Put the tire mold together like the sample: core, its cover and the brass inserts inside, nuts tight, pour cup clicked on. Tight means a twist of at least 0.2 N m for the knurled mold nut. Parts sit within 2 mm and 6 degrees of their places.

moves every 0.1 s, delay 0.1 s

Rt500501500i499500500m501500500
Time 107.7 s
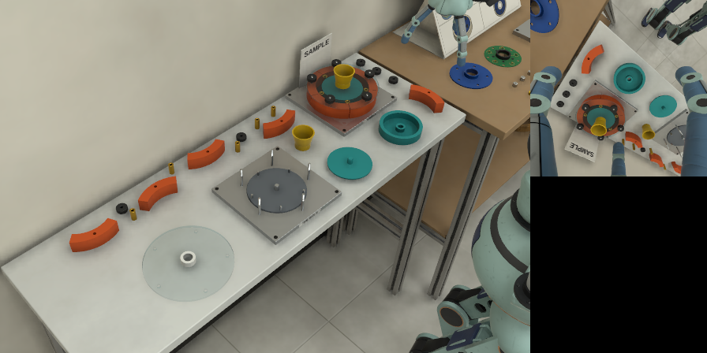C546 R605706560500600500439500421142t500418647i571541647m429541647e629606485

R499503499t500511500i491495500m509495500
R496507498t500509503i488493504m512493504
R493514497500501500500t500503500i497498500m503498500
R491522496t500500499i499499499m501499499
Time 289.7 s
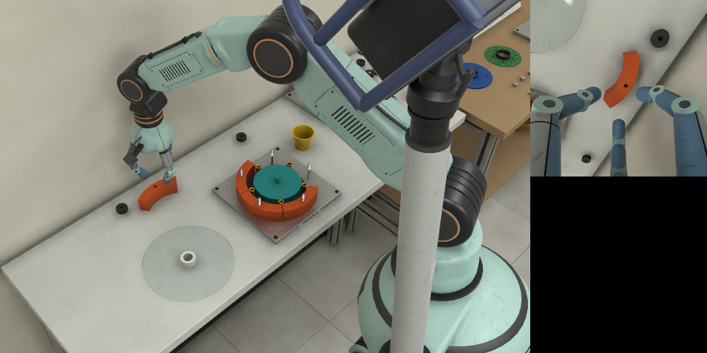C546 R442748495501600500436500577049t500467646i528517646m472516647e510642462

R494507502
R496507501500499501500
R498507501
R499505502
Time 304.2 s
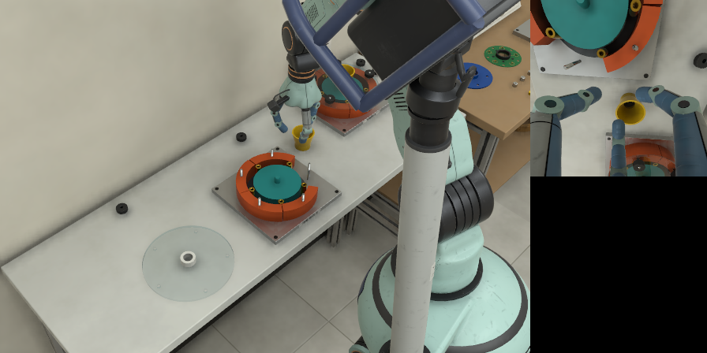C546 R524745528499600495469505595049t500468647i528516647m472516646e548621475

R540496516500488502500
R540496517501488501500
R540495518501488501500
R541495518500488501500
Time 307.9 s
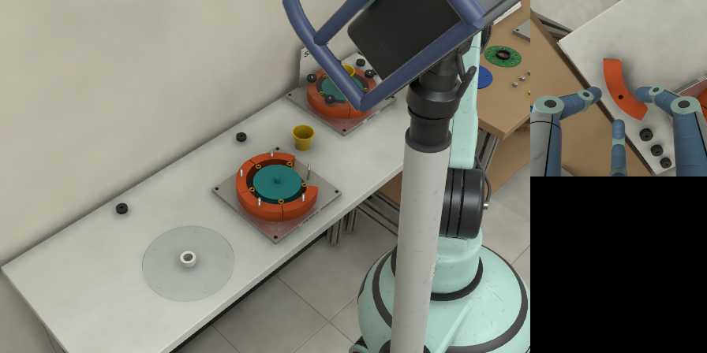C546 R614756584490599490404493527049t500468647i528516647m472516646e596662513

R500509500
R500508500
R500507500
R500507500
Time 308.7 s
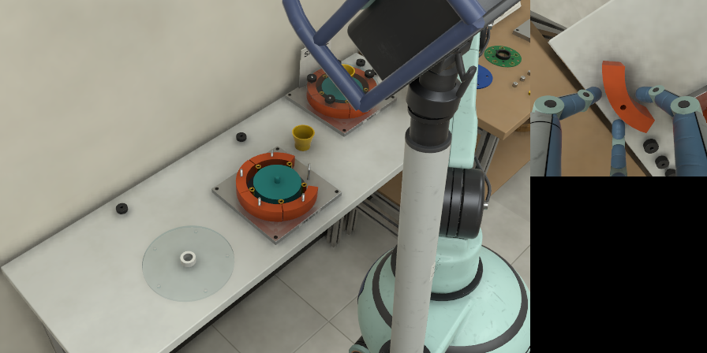C546 R614762584490599490404493527049t500468647i528516647m472516646e596665514

hold
hold
Rt500512500i490494500m510494500
hold
Rt500513500i489494500m510494500
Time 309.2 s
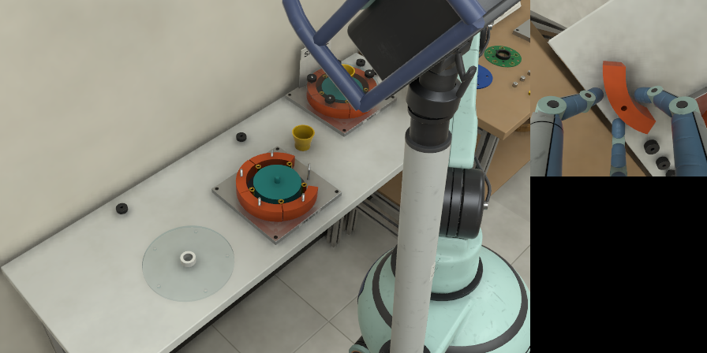C546 R614762584490599490404493527039t500474647i524514647m476514647e597665514

Rt500502499i498499499m502499499
Rt500504497i494496496m505498497
Rt500507496i489492494m510495495
Rt500509496i487491493m512494494
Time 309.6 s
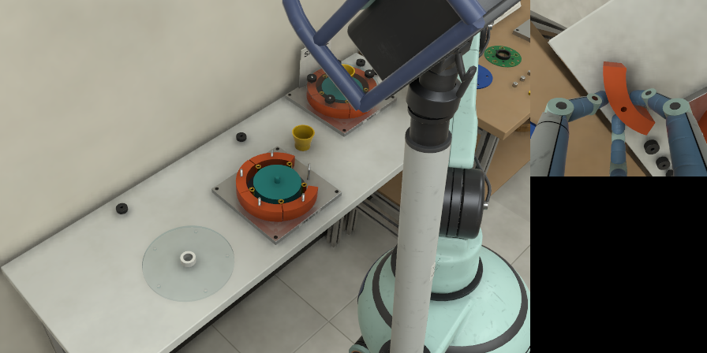C546 R614763584490599490404493527028t500479646i520512646m481510646e597665514

R500500500
Rm509498497
hold
hold
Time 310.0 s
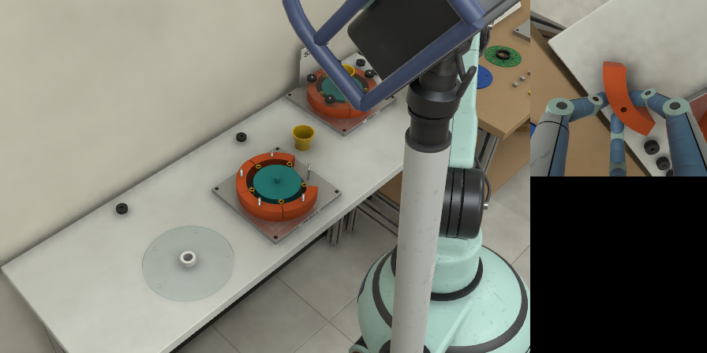C546 R614763584490599490404493527025t500480645i519511646m483508645e597665514

Rm509500497
hold
hold
hold
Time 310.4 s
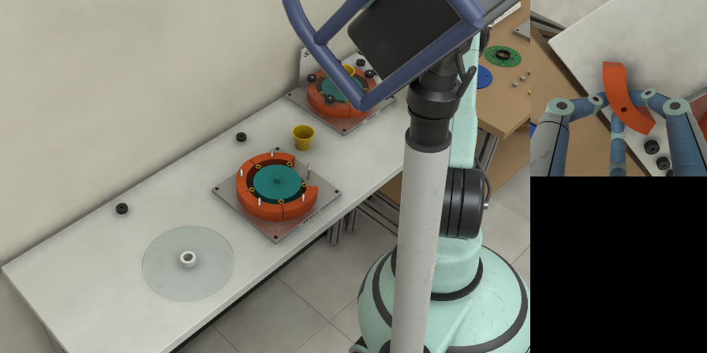C546 R614763584490599490404493527024t500481645i520512646m483508645e597665514

hold
Ri488490494
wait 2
R500499500
R500498500i487491493m508501497
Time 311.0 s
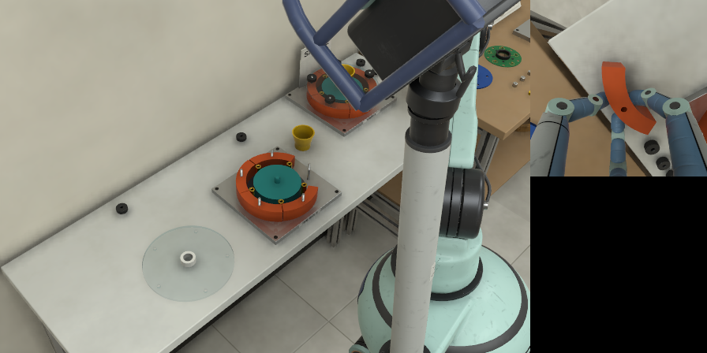C546 R614763584490599490404493527025t500481645i520511646m484508645e597665514

R500496499
R500493499
R499488498500501500500
R496484495
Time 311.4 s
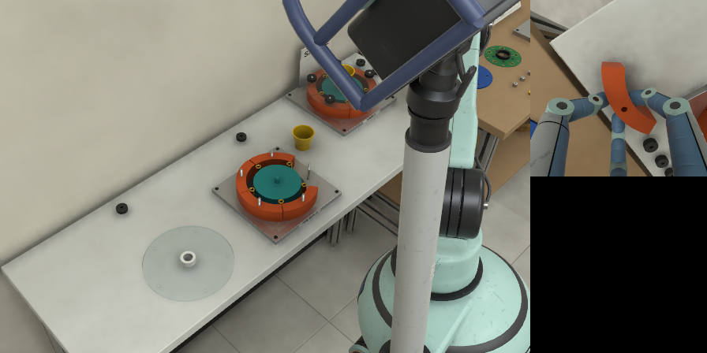C546 R614761583490599490404493527025t500481645i520511646m484509645e596664513

R494480492500502500500
R491477489500502500500
R486474485500502500500
R482474481500503500500
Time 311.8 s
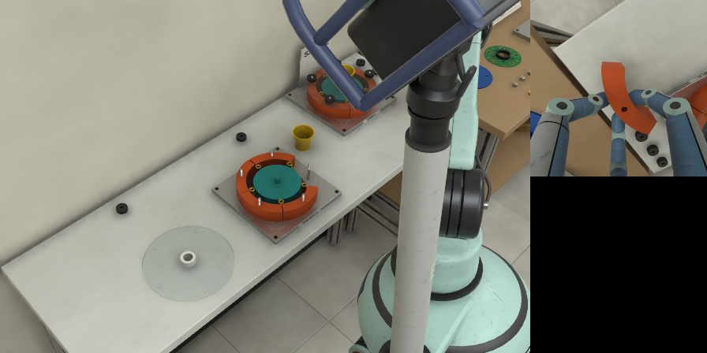C546 R611753580490599491405493530025t500481645i520511646m484509645e594655510

R479478477500504500500
R476483474499504500500
R473488472499503500500
R470493471499503500500
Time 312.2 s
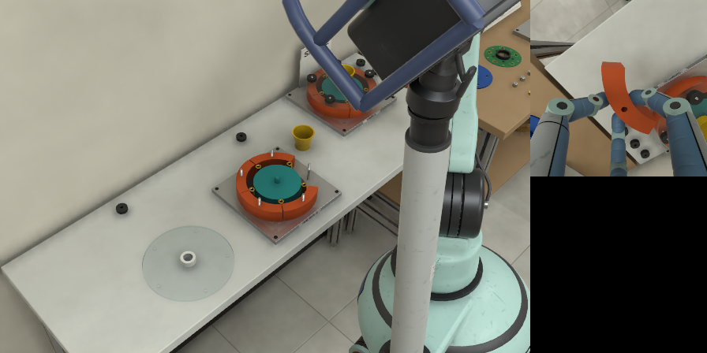C546 R602743571490599492406493535025t500481645i520511646m484509645e588640502

R468497470499503500500t501507497i487490493m507501498
R466499469500503500500
R468499471500503500500
R469499473499503501500
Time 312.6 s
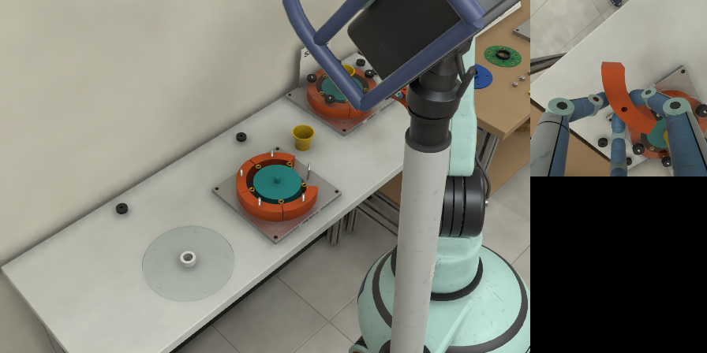C546 R588742558490599492408494539025t500481645i520511646m484509645e580629493

R467499474499504501500
R466498473500504500500
R467497471500503500500
R467497470499503500500
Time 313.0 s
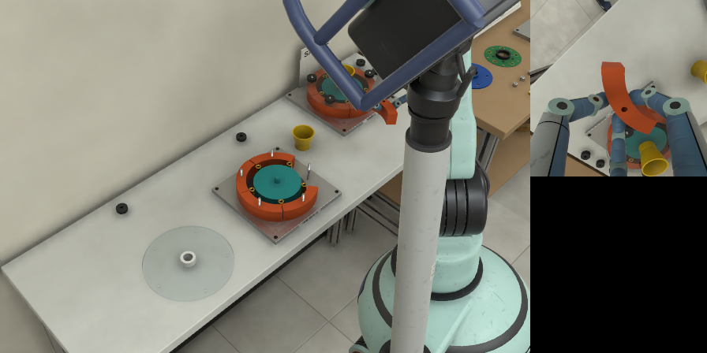C546 R574741546490599493410494544024t500481645i520511646m484509645e573622485

R467498470499503500500t501506497m506502498
R466500472500503501500
R466500472500503501500
R466500472500503500500
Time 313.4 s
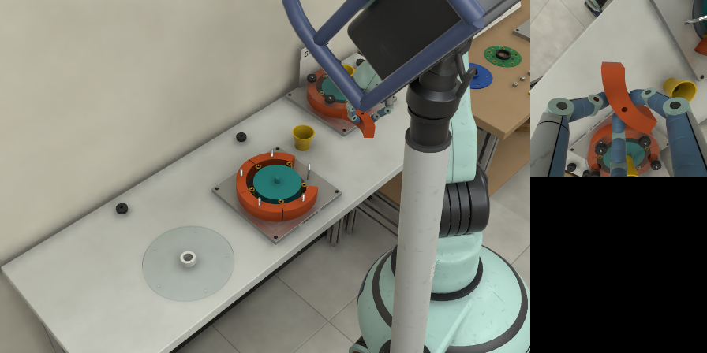C546 R559741533489599494413494548025t500481645i521511646m484509645e566617476

R467500473500503500500
R468500472499503501500
R469500473499503501500
R470500474500503500500
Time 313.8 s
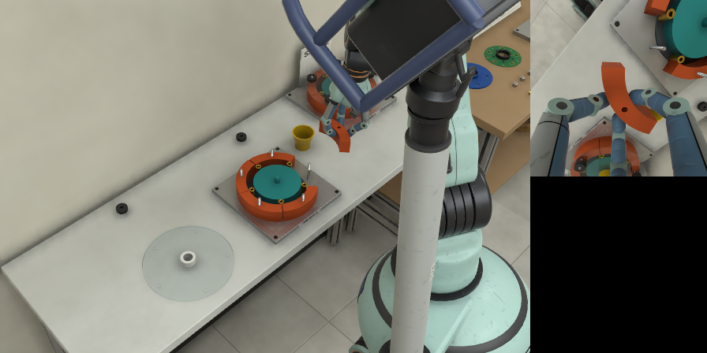C546 R545741521489599494415494552025t500481645i521511646m484510645e561613468

R474501477500503500500
R479502479
R484502484499502501500
R488503488
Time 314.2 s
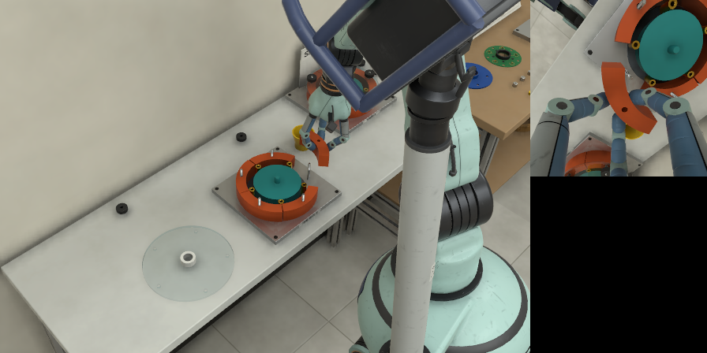C546 R533741511490599495417494555024t500481645i521511646m484510645e557611462

R492505492
R496505496500500500500t501505498i486491492m506502498
R498504498
R499503499
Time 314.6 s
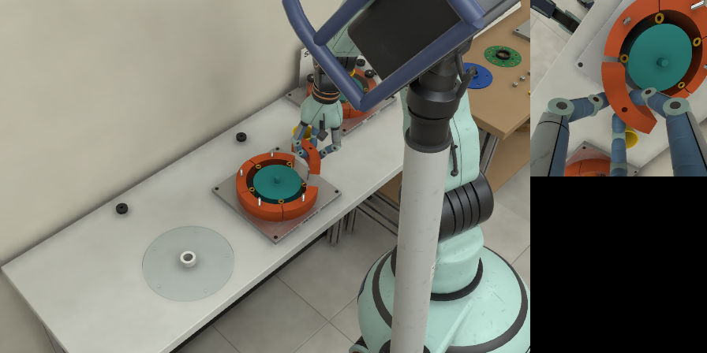C546 R530743507489599495418494557024t500481645i521511646m484510645e556611462

R500502500
hold
hold
hold
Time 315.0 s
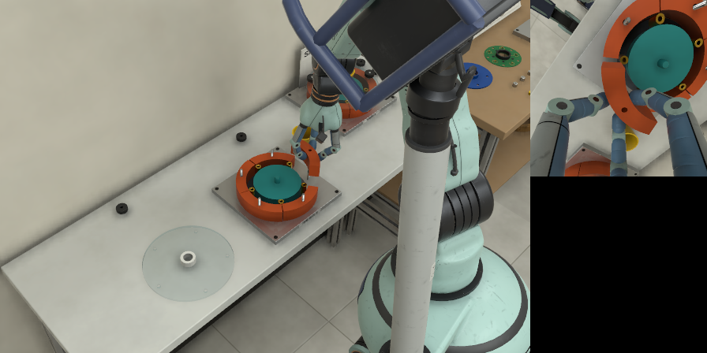C546 R529744507489599495418494557025t500481645i520511646m484510645e555612462

R501500500501501500500
R501500500502503499500
R501501499
R500502499501502499500
R500503500
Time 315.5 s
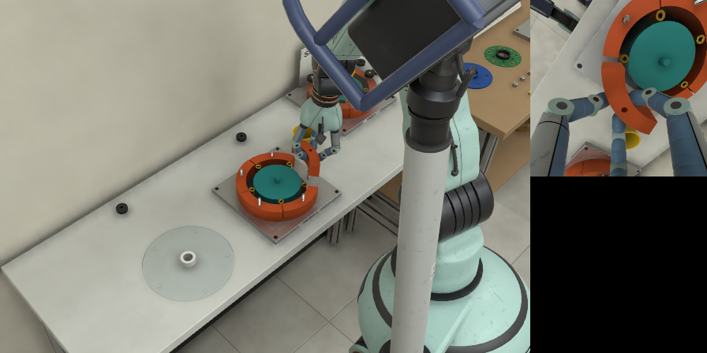C546 R530744507490599497419494559025t500481645i520511646m484510645e556612462

R500503500
R501504500
R500505500
R500505500
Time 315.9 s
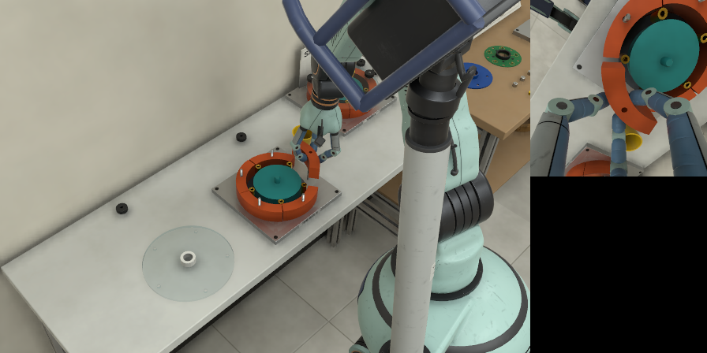C546 R530746507490600497420494560025t500481645i520511646m484510645e555612463

R500505500
R501506501
R501506501
R500506500
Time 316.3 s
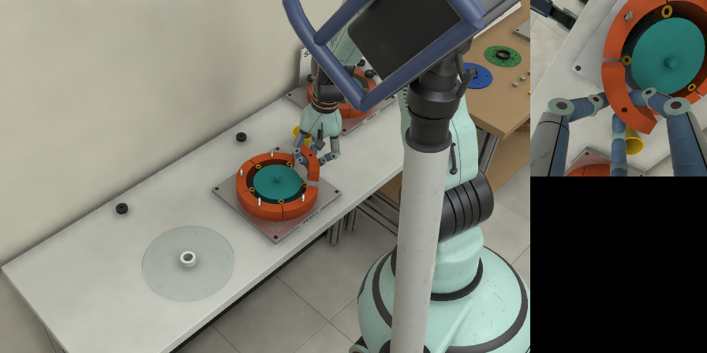C546 R530749507490600497420494560025t500481645i521511646m484510645e554613465

R500506499
R500505500
R500505501
R500505501
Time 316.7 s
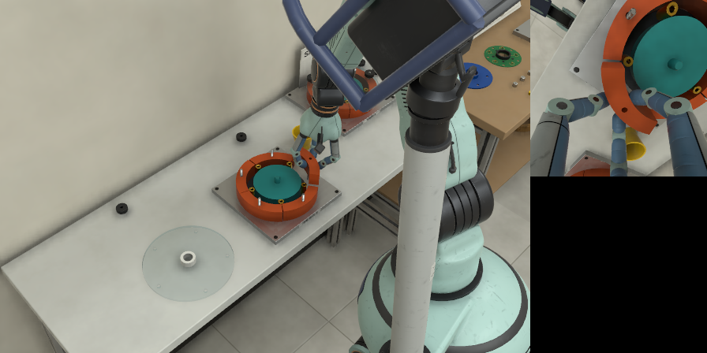C546 R530751507490599497420494560025t500481645i521511646m484510645e553614466

R500505501
R500506501
R500506500
R500506500
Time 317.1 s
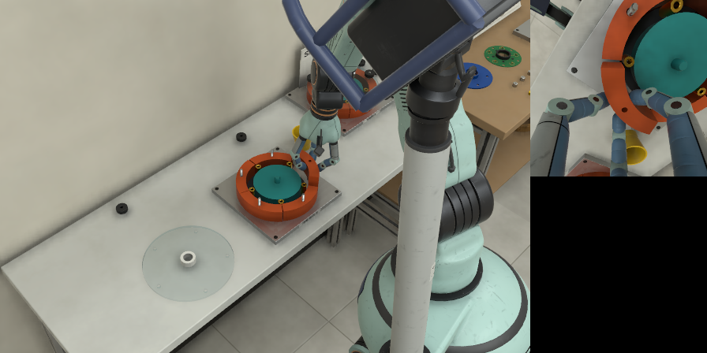C546 R530753507490599497420494560025t500481645i521511646m484510645e552616469

R500505501t501505498i485491492
R500505501
R500506500
R500506500
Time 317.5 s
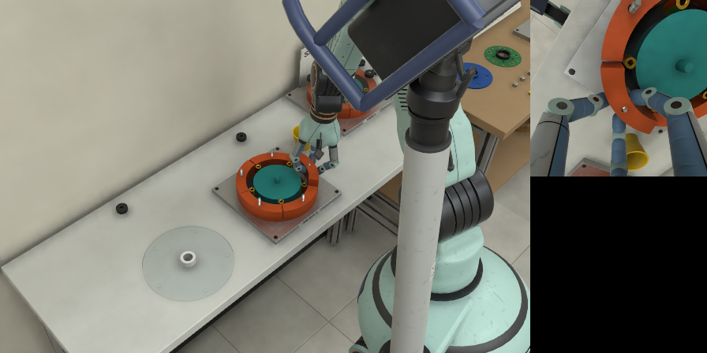C546 R530756507490599497420494560025t500481645i521511645m484510645e551617470

R500506500
R500505499
R500503499
R500502500
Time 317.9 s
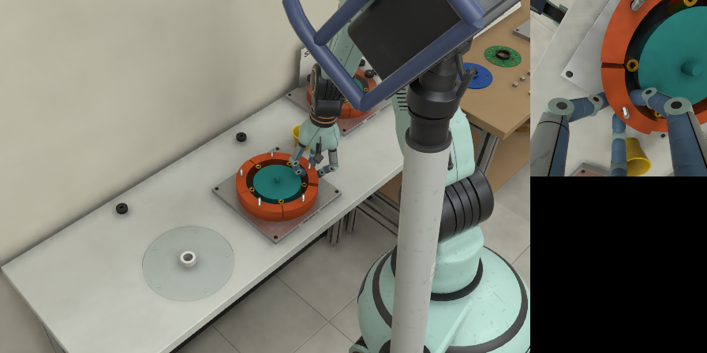C546 R530758507490600497420494560025t500481645i521511645m484510645e550618472

R500502500
R500502499
hold
hold
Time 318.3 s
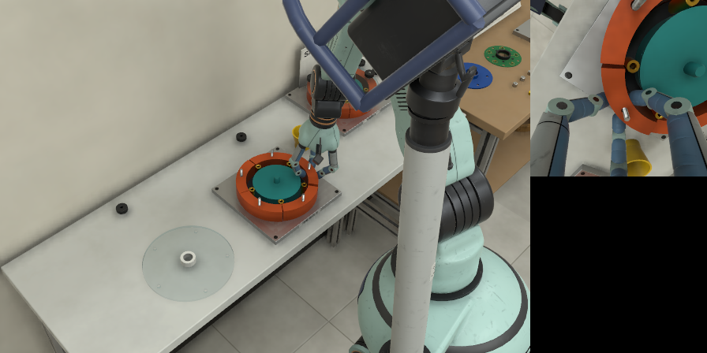C546 R530759507490599497420494560024t500481645i520511645m484510645e550619473

R500501500500499500500
R501501500500498500500
hold
hold
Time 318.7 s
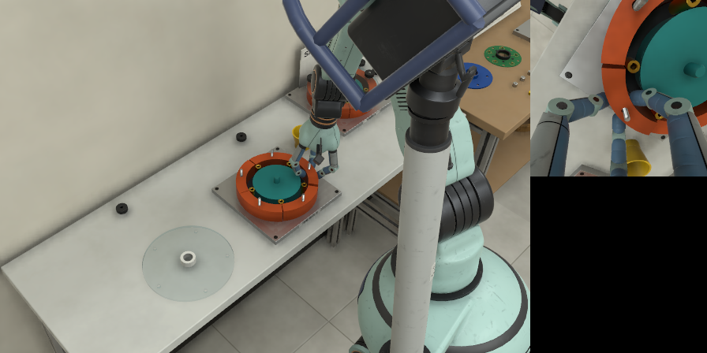C546 R530759507490599497419493559025t500481645i520512645m484510645e550619473

R500500500t501503499i489493495m505501499
R500499500t500501500i496497499m502500500
R500497500t500499500i501500500m499501500
R500494500t500498500i502501500m498502500
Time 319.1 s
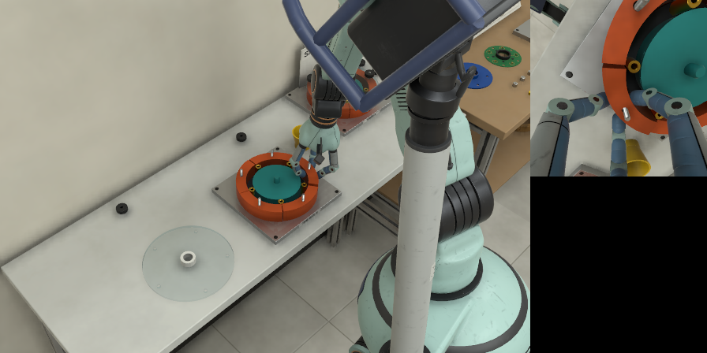C546 R530759507490599497419493558025t500481645i521512646m483510645e550619473

R499492500
R500490500m499501500
R500487500t500499500
R500485499t500497500i499499500m498501500
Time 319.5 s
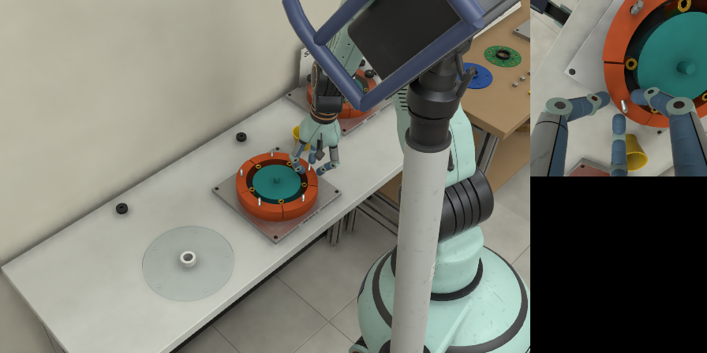C546 R530755507490599497419493558030t500479645i522513646m481511645e551617470

R500484500t500496501i500500501m497501501
R501485501t500496501m497501501
R500488501t500497501m497501501
R500491500
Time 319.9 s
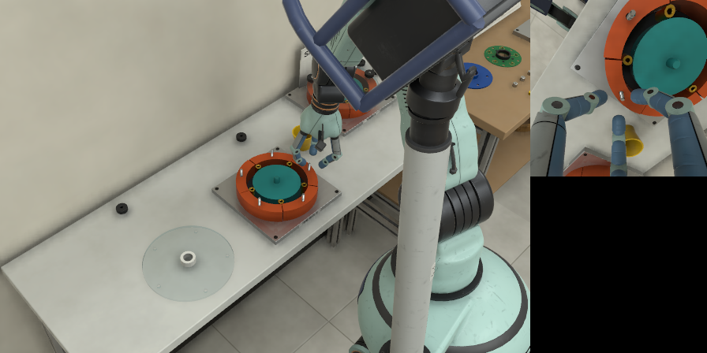C546 R530748507490599497419493558034t500475646i523513646m479512646e554613465

R500495500
R500498500
hold
hold
R498500498500499499500t500495500i504503500m496503500
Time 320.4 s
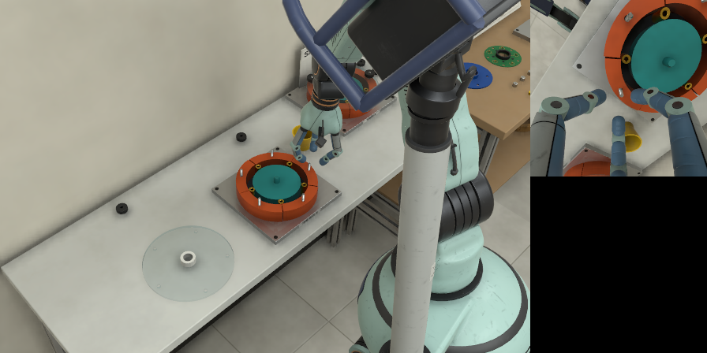C546 R530746507490599497419494558036t500474646i523513647m478513646e555612463

R495500495500498499500
R491500491500497500500
R486500487500496500500
R480498483501494499500
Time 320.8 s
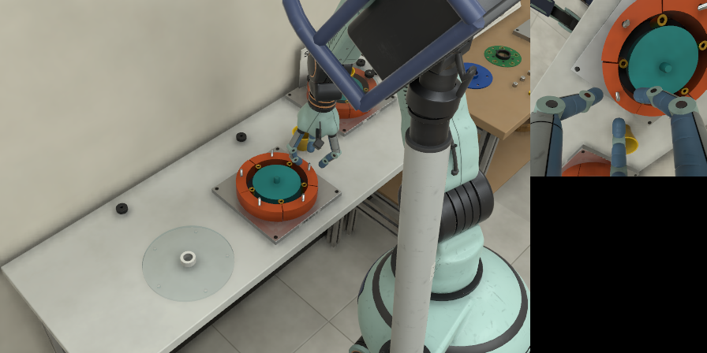C546 R528746505491600497417494556044t500469646i526515647m474515646e554612462

R475497479501493499500
R471497474500492499500
R468497470500491499500
R467497470501490499500
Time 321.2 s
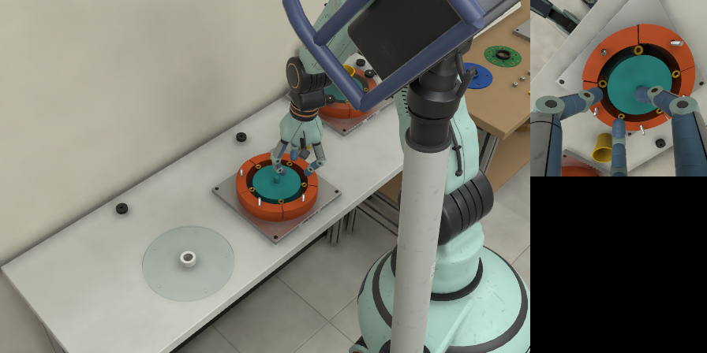C546 R518745496493600497412495547046t500469646i527516647m474516646e551611457

R467498471501490499500
R468499471500491499500
R468501471500491500500
R467502472500491500500
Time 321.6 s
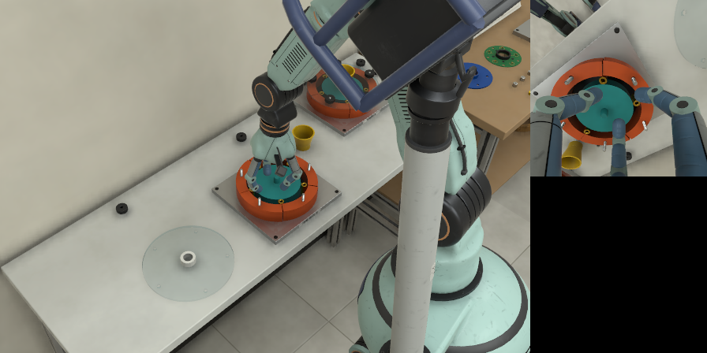C546 R503745483496600498406497534046t500469646i527516647m474516646e546611452

R467503473500492499500
R466504473500492499500
R466506472500492500500
R466506473500493500500
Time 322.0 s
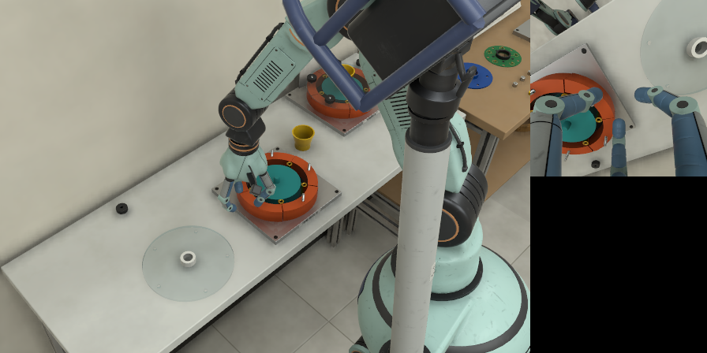C546 R489746471498600499402498522046t500469646i527516647m474516646e538614449

R468505474500493500500
R470506476500493500500
R473508477500493499500
R474508478500493499500
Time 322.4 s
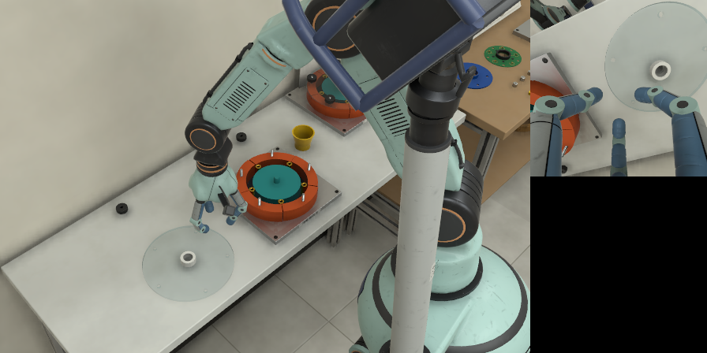C546 R475748460499600499401499511046t500469646i527516647m474516646e529618446

R476508480500494500500
R481509484500496500500
R486509488500497500500
R492508492
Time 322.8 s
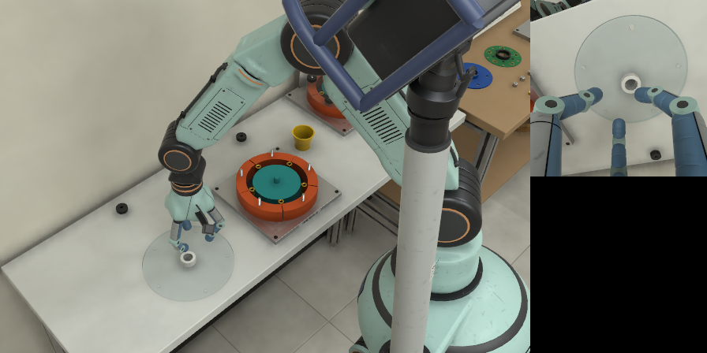C546 R465752451501600500400501502046t500469646i527516647m474516646e521623443

R496508495
R498507496
R499506497
R499504499
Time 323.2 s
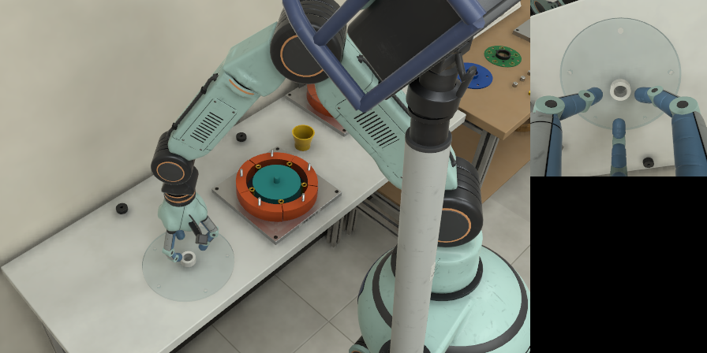C546 R462755449500600500400500501046t500469646i527516647m474516646e517626442

R499502499
hold
hold
hold
